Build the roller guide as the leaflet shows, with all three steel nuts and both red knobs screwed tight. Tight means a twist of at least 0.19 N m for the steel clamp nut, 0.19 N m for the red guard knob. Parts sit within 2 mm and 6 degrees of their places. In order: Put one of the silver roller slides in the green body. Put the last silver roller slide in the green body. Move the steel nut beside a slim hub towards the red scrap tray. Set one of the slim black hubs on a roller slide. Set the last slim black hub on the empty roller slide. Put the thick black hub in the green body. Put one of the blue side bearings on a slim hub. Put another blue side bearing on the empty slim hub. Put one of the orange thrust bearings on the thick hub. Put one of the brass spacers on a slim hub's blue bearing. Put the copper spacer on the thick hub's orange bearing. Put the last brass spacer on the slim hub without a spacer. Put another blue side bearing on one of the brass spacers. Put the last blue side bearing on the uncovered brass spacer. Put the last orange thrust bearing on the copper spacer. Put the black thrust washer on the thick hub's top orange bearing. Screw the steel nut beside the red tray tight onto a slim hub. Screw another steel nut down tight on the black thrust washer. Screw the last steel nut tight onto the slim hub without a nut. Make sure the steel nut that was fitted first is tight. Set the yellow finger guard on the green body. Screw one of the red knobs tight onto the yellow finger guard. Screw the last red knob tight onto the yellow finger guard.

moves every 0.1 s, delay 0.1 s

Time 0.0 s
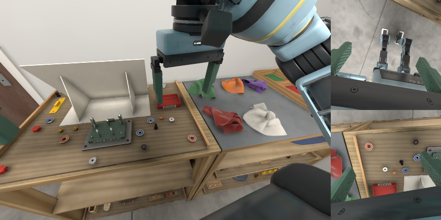C542 R511540306500600500406500467110e579521315 L445525262500600500594500533110e383506234

hold
B503500505
B509502517
B518504534
B526505548
B532507560
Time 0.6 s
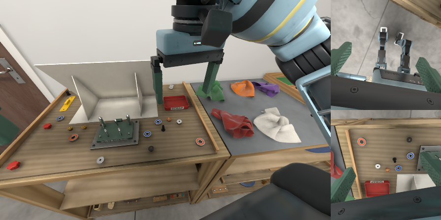C541 R511540307500600500406500466110e579521315 L445525262500600500594500533110e383506234

B534508566
B535508568
B534508565
B530507557
B524505545
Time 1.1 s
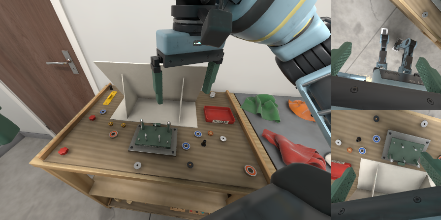C542 R511540306500600500406500467110e579520314 L445525262500600500594500533110e383506233

B516503531
B507502514
hold
hold
hold
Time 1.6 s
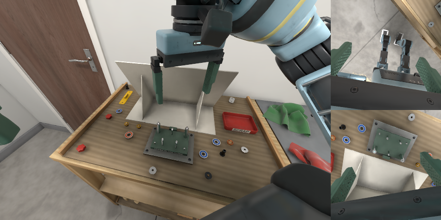C541 R511540306500600500406500467110e579521315 L445525262500600500594500533110e383506234

hold
hold
hold
hold
R502503499494514499500e508487494
R503506499488529498500e513487493
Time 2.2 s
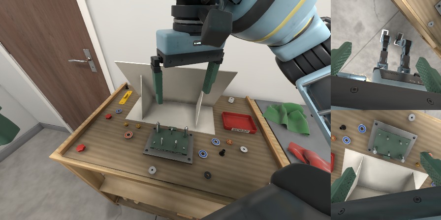C542 R511540306500600499405500469110e581518314 L445525262500600500594500533110e383506234

R503504500486534499500e512496496
R503502501485534500500e513504498
R503498504485534502500
R503495508487534504500
R505491513490534505500
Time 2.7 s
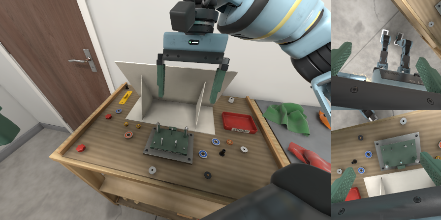C542 R513541307491596474405500532110e589519312 L445525262500600500594500533110e383506234

R508488518491535505500e526502491
R511484525494536505500e526496488
R514480532497536503500
R518479536499536501500
R520479539500536500500
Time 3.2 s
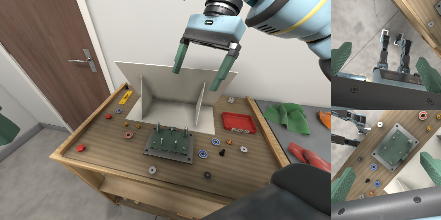C542 R519533321466591478447501585110e601518306 L445525262500600500594500533110e383506234

R522480542501537499500
R524480543501536499500
R525480543501536499500e504487492
R525481542501537499500e501486493
R526481542501537500500e500488494
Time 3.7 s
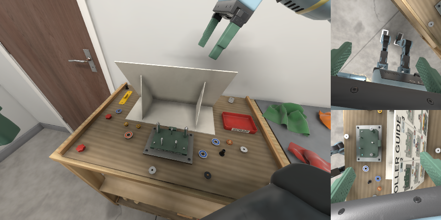C542 R531522344460592505513501599110e605513302 L445525262500600500594500533110e383506234

R528481543501537501500e497487496
R527481542502536501500
R526481541502537501500
R525483537502536501500
R525483535502537500500
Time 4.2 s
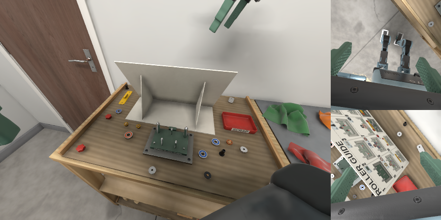C542 R546511366471591531574501567110e601506301 L445525262500600500594500533110e383506234

R524484530500537499500
R521484524497535498500
R517486517495530498500
R512489512495524498500
R510491509495520498500
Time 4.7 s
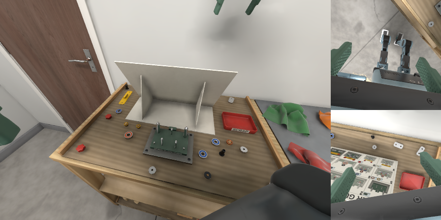C542 R558503380495593537599502510110e584497302 L445525262500600500594500533110e383506234

R505495504497512498500
hold
R500500500
hold
R499502501500498500460
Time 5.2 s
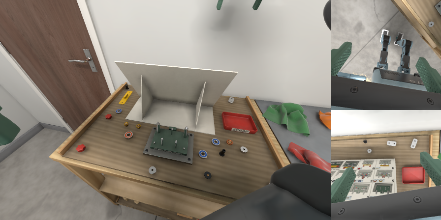C542 R560501381502594534600500495110e576496303 L445525262500600500594500533110e383506234

R498512503500494500460
R499524506499489500460
R502533508498484500460
R502537507498482500467
R501538506498482500500
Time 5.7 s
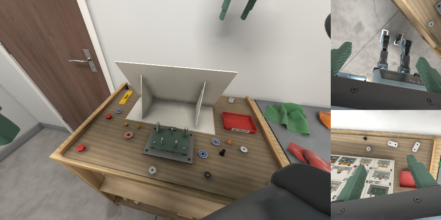C542 R560513384496595532599500514054e586503305 L445525262500600500594500533110e383506234

R502538505497481500500
R502539504496481499500
R503540505497481499500e512517504
R503541505497481499500
R504542504498482499500
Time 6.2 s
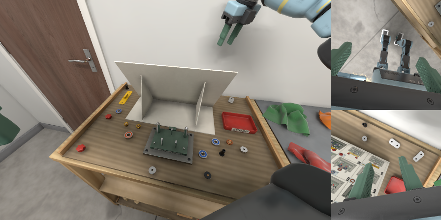C542 R562534387487596524588500548043e594514308 L445525262500600500594500533110e383506234

R503542504498482499500
R504541505498481499500
R504543506499481499500
R506547507499482498500
R507549508498482498500
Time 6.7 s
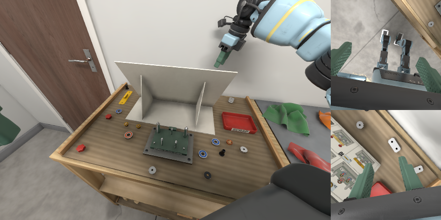C542 R564558389483597515565500576043e596526311 L445526262500600500594500533110e383506234

R506551509498482498500
R506551510499483497500
R506548510499486497500
R503539506500491498500
R501529503500496499500
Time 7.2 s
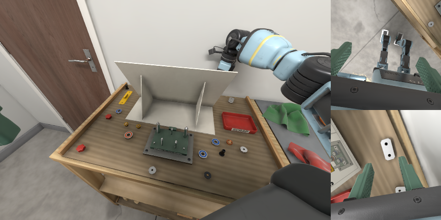C542 R567585394484598507540500592043e590537315 L445526262500600500594500533110e383506234

R501516501500499500500
hold
hold
hold
hold
R499510500
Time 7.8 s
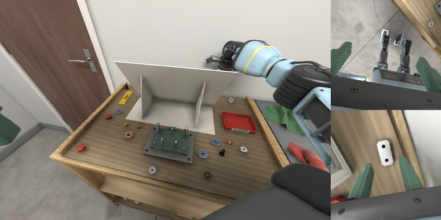C542 R567591395484598507538500592043e590539315 L445526262500600500594500533110e383506234

R499521500
R499526500
R500524500
R500518500
R500511500
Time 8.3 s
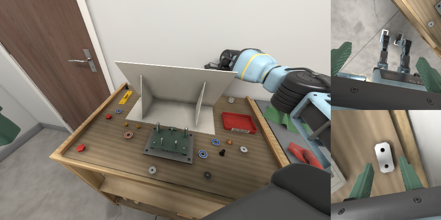C542 R567601395484599506538500592043e590545315 L445526262500600500594500533110e383506234

R500505500
hold
R500500500
hold
R500500500500500500460
R500500500500500500460
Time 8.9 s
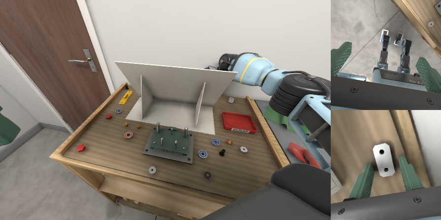C542 R567603395484598507538500592036e590545315 L445526262500600500594500533110e383506234

R500500500500500500464
hold
R500498500
R500488500
R501477497
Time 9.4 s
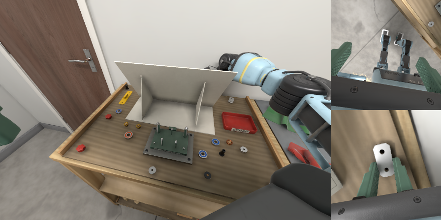C542 R567601395484598507538500592025e590544315 L445526262500600500594500533110e383506234

R505469486500503499500
R509467473499506499500e540480483
R513471462499508498500e547481476
R515475455498509498500
R515476452498509498500
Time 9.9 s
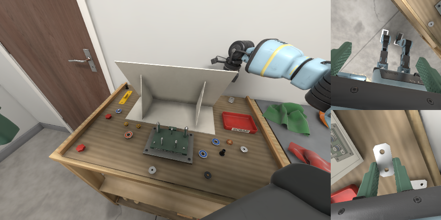C542 R572585379488599508548499588025e610536305 L445525262500600500594500533110e383506234

R514478452498509499500
R511477452499509499500
R506477452499509500500
R499477453500509502500
R493478453501509504500
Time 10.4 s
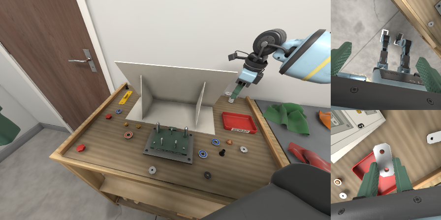C542 R576573353490599510563499578025e628535289 L445526262500600500594500533110e383506234

R484480455503508505500
R476482457504507505500
R469486458504505505500
R464489460503504505500
R461495464503502504500e498494502
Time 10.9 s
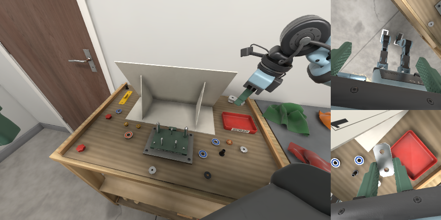C542 R563564330483597519571499570025e634536281 L445525262500600500594500533110e383506234

R458499468502499503500e493489509
R454502473501495502500
R451504478499492501500
R449507483498489499500
R448509486497486497500
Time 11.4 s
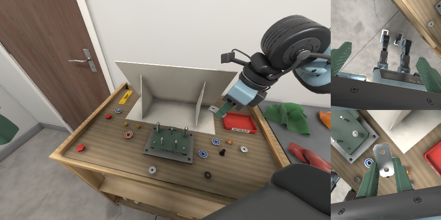C542 R538566316479596518564499577025e623529293 L445525262500600500594500533110e383506234

R449509489497485496500e456484535
R450508491497484497500e453486531
R450507492498483497500e451489528
R451508493499482497500e449491524
R452509494499483498500
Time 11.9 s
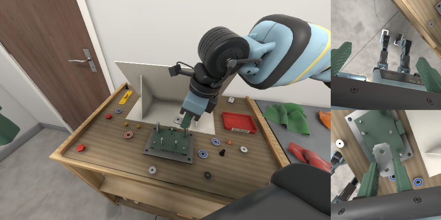C542 R510570311483598507537500593025e597522309 L445525262500600500594500533110e383506234

R456512495499485499500
R470515496500490500500
R485518498
R496513499500499501500
R500505500
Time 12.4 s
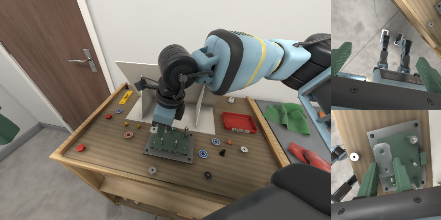C542 R496578309483598504522500598025e583524315 L445525262500600500594500533110e383506234

hold
hold
R499508501501500501500
R497516502502500501500
R498517501501500501500
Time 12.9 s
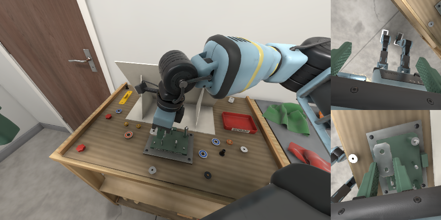C542 R496582310482598505522499598025e583526315 L445525262500600500594500533110e383506234

R498513500
R500513500
R500513500
R499514500
R499513500e499504501
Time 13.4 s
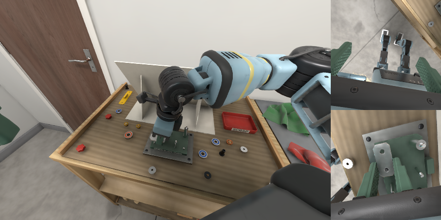C542 R496589310482598505522499598025e582530316 L445525262500600500594500533110e383506234

R499512500e499502501
R499512500
R499512499
R499512499
R499507500
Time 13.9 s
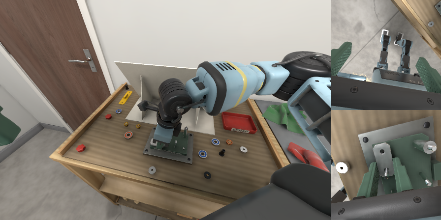C542 R495596310481598505522499598025e582533317 L445526262500600500594500533110e383506234

hold
hold
R499501500500500500518
hold
hold
hold
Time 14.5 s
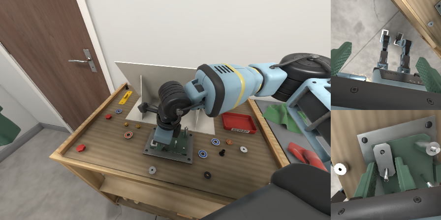C542 R495597310482598505522499598043e581533317 L445526262500600500594500533110e383506234

R500494500
R500484500
R505473500500498500500
R515466499500495501500
R528466499500491501500
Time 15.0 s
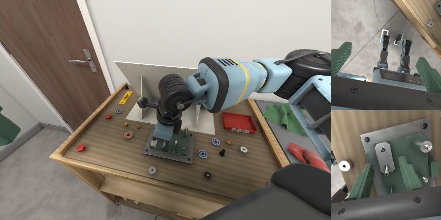C542 R497588310481598505519499598043e586529315 L445526262500600500594500533110e383506234

R539471499500487501500
R547479500500485500500e549497479
R550489501500484499500
R550497503500484499500
R551502506500484499500
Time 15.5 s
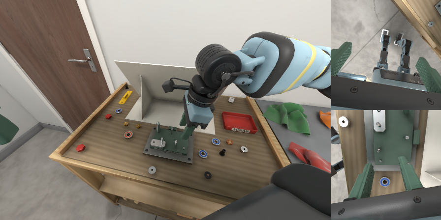C542 R520576310480598500494498600043e611529304 L445525262500600500594500533110e383506234

R551507507499485499500
R551510508499485499500e535512469
R550513510500485498500
R549513513501485498500
R547513515500485498500
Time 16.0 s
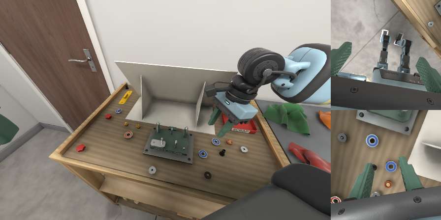C542 R548581314482598494466499594043e630538287 L445525262500600500594500533110e383506234

R546512519500484498500
R544511525501484499500
R541510531501483499500
R537508535501484498500
R532505539502485497500
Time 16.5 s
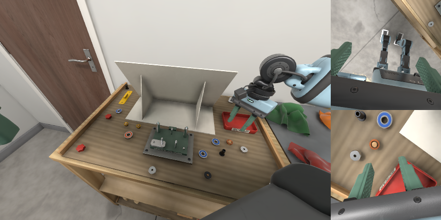C542 R572587328486599490439499579043e635541280 L445525262500600500594500533110e383506234

R528503544502486497500
R523501546503488497500e486494521
R519499549504491497500e483492523
R516497552504493497500
R513497554504493496500
